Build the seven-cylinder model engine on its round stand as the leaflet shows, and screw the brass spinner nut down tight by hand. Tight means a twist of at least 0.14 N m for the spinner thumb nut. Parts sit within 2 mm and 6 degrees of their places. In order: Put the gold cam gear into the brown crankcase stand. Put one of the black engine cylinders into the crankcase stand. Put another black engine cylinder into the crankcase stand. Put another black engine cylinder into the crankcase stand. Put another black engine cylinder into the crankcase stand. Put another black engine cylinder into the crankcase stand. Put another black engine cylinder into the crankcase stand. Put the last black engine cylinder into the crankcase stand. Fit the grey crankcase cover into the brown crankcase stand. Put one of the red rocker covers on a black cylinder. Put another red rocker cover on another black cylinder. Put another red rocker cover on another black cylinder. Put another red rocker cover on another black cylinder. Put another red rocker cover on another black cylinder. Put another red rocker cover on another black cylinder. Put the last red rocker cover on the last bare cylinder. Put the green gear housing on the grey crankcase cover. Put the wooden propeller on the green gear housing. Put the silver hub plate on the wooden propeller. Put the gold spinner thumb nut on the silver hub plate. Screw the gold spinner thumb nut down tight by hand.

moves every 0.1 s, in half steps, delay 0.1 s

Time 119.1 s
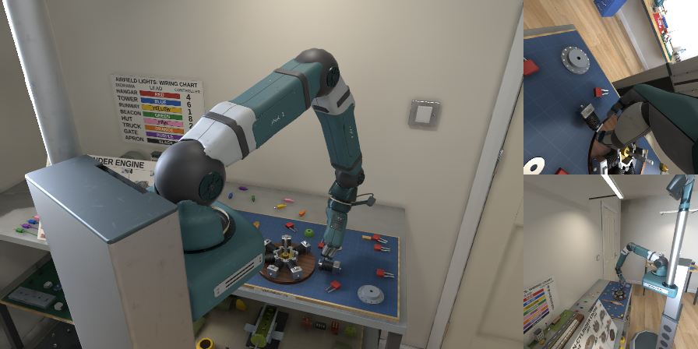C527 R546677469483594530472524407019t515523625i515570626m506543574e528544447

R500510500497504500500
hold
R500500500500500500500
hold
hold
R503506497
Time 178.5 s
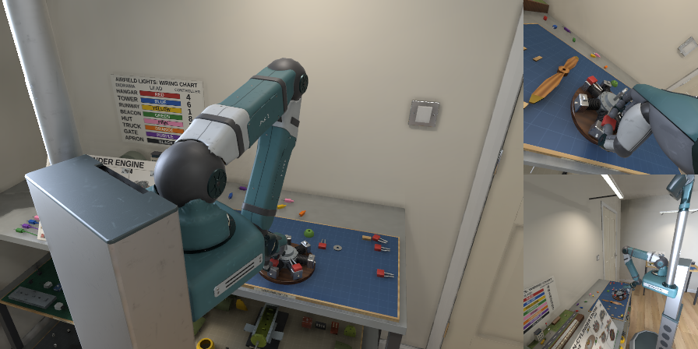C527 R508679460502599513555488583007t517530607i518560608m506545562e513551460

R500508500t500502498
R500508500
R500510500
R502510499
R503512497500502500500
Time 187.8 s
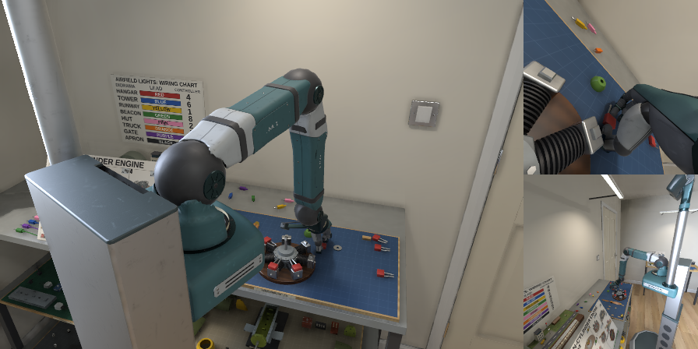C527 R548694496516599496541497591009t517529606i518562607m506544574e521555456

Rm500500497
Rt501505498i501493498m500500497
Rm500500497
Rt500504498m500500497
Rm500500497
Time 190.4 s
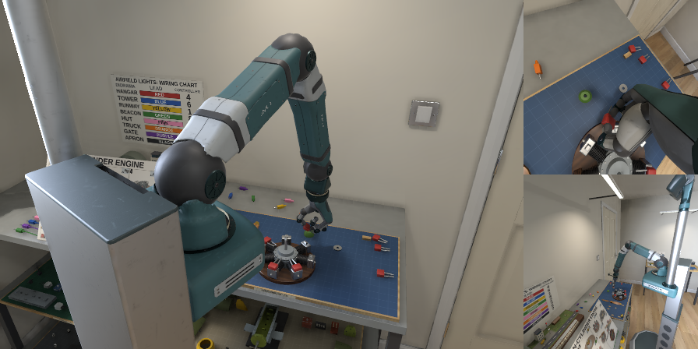C527 R533675495443581513581558491008t518530607i518561608m507545563e516537453

R476500499469568513500
R476500499466566509500
R474500500464566506500
R474500500462564500500
R473500502459562497500
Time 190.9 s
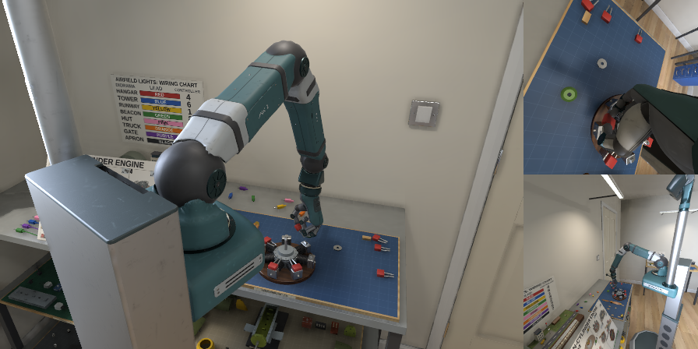C527 R527675496447581525551554434008t518530607i518561608m507545563e513542457

R474500500458560493500
R476500502457558489500
R476502502456554484500t498503498i501492496
R477504501456550481500
R482510500462540482500
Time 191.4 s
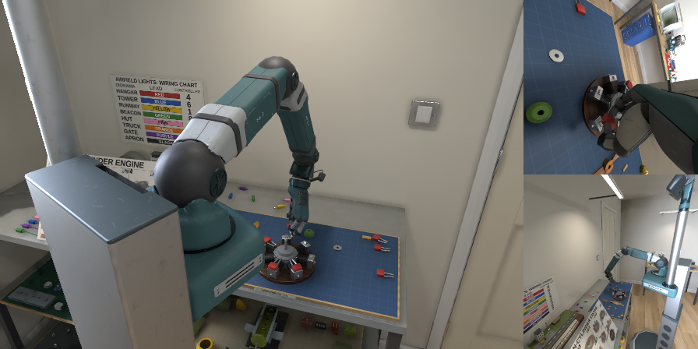C527 R520675496466593516510521403008t518530607i518561608m507545563e508552463

R487514500470530483500
R492516499481518490500
R497514500491510495500
R500510500
hold
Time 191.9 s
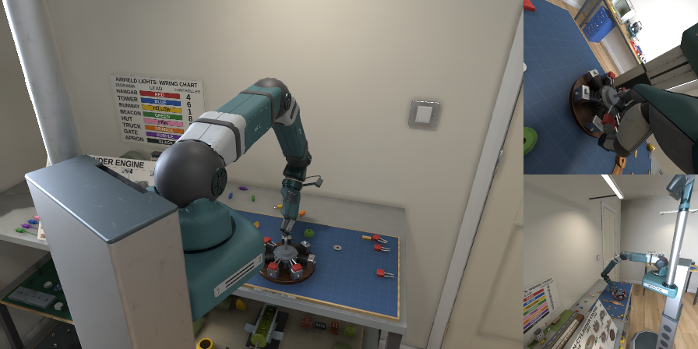C527 R518678495479598501487498401008t517530607i518561608m507545563e505563467

hold
hold
R500506497
R501512494500502500500t499502498
R502512496t499501498
R502510499
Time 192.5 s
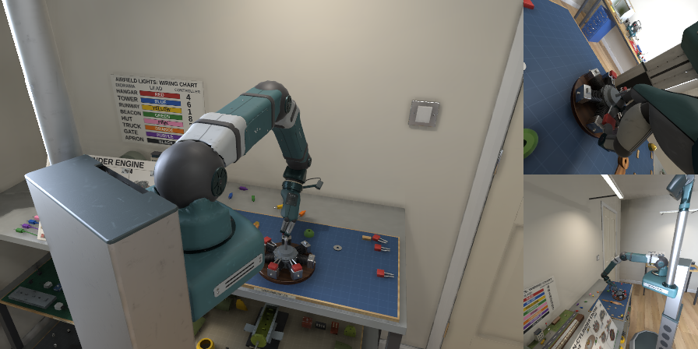C527 R518680495480598501486498401008t517530607i518561608m507545563e505565467

R500508500
R499508498
R498508501
R498508501i501493496
R500506500
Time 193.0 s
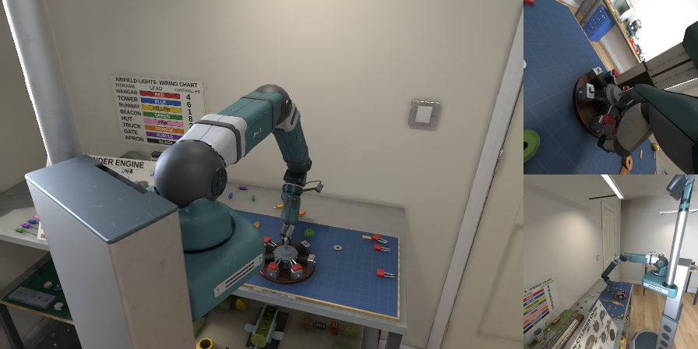C527 R518682495480598501486498401008t517529607i518560608m507545563e505567467

Rt499501499i501494497
Rt499502499
R500502500500500500500i501494497
Ri501495498
Rt500500499i500498499
Rt500499500i500501500
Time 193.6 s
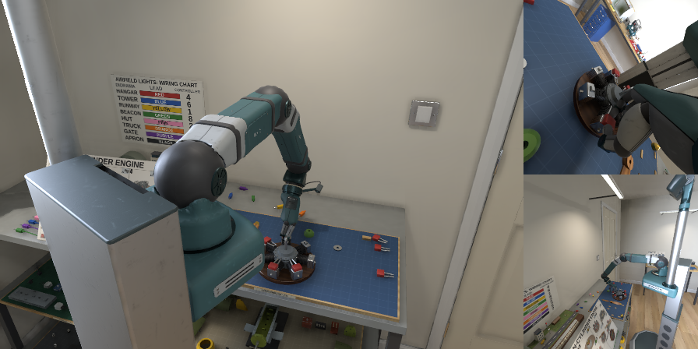C527 R518683495480598501486498401008t517529607i518560608m507545563e505567467

Rt500496501i500503500
Rt499494501i499505500
Rt499491501i498512500m500499505
Rt500496499m500498507
Ri499508500m500498508
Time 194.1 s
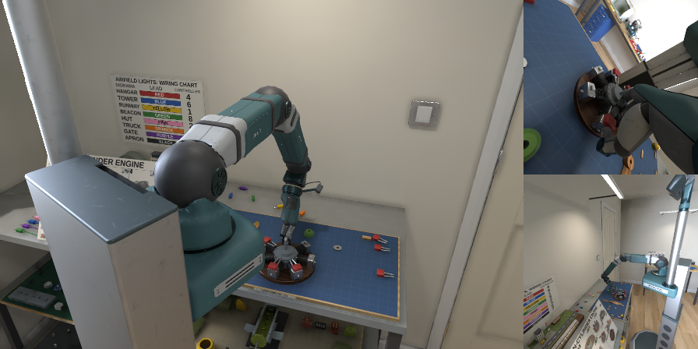C527 R518683495480598501486498401017t516523608i517566607m507544564e505568467

Rm500500506
Ri500499500m500501504
hold
hold
R500498500i500499500m500500501
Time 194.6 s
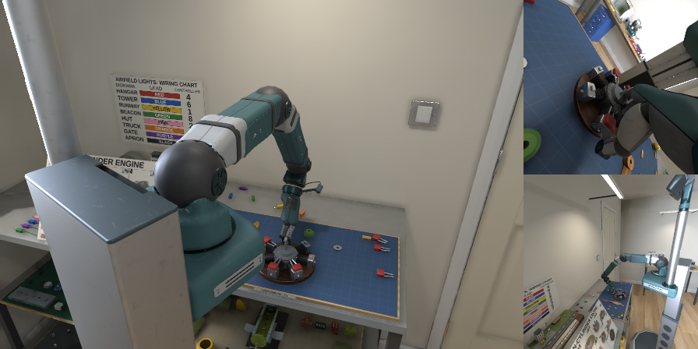C527 R518683495480598501486498401021t517522606i517573607m507544573e505568467

R500492500
R503486497503498500500
R512480493511496504500
R525478487522492505500
R543480477533484506500
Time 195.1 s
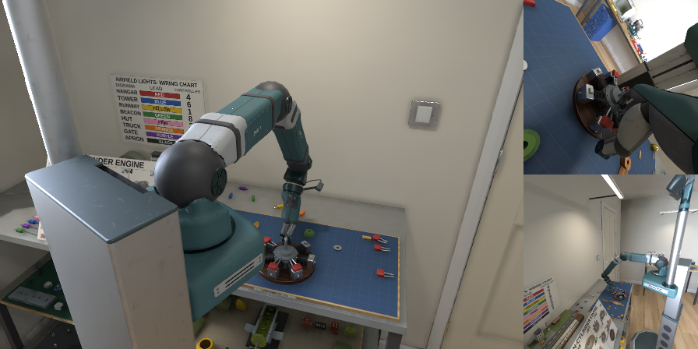C527 R519681494479598503487501401021t517522606i517572607m507544574e506563466

R558486470545478507500
R569494464551470502500
R573498463556466496500
R575500462554462490500
R573500463550460482500
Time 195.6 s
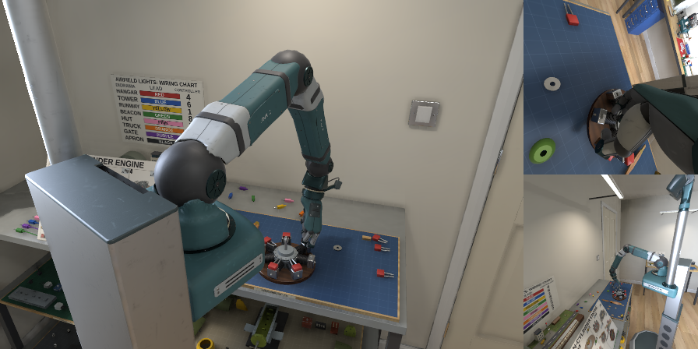C527 R532678489472591531504534406021t517522606i517572607m507544574e517544456

R573502463547458475500
R573502463542458469500
R576502464535458464500
R578502462530456458500
R579502461525456451500
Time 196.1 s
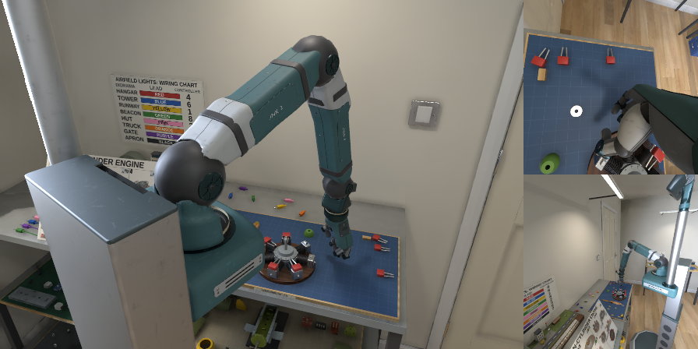C527 R553678479473578556549562439021t517522606i517572607m507544574e527537443

R578502459518458446500
R578504459511458444500
R579504461506460441500
R576508464500464440500
R569514467497470443500
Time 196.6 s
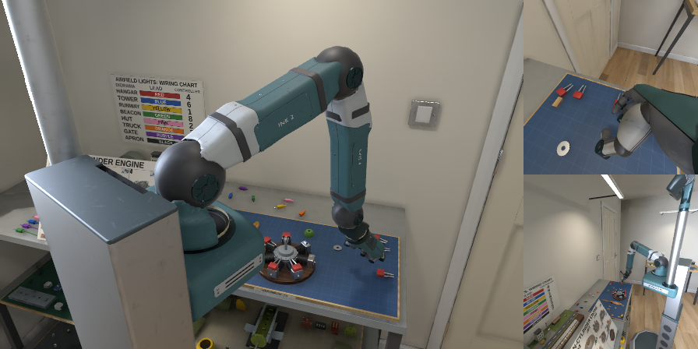C527 R573678470487580559590534473021t517522606i517572607m507544574e538542434

R554524471495478453500
R538530480495484465500
R522530489496492480500
R511524494
R503514497500500497500
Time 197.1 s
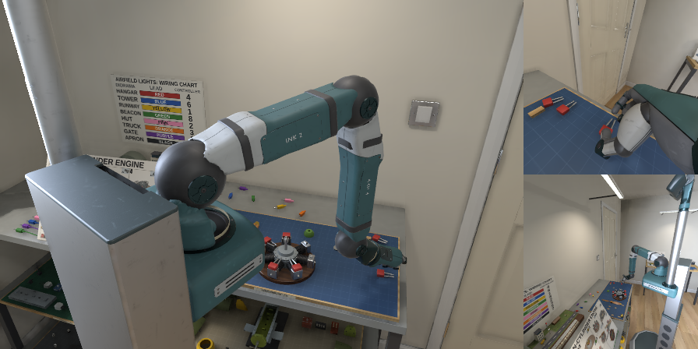C527 R585684464506584554600499490021t517522606i517572607m507544574e544554430

R502506499
hold
hold
R500504503
R499510506
